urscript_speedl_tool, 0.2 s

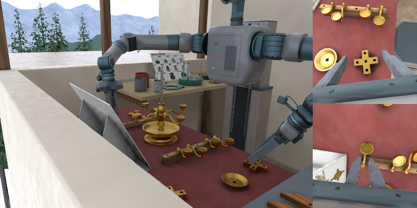R -213 382 1205, 15 97 -21, 81 0 59, 22. L 367 400 812, -50 79 35, 58 0 81, 100. Base. Camera 463, 0 26 96, 100 -1 0

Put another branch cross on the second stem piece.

speedl(in_tool([0.000, 0.000, 0.000, 0.00, 0.00, 0.00]), a=5) # right
rq_move(211) # right
speedl(in_tool([-0.036, -0.001, 0.052, -0.02, 0.00, 0.02]), a=5) # left
rq_move(56) # left
set_base([0.000, 0.000, 0.00])
